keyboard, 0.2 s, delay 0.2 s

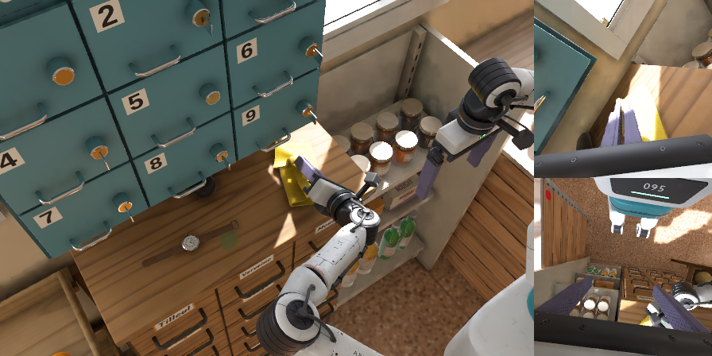R 346 861 580, 0 100 0, -84 0 -55, 128. L 70 1019 725, -43 32 85, 71 70 10, 5. Camera 1074, -1 83 56, 100 1 0

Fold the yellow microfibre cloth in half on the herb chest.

L> d2 f3 w1
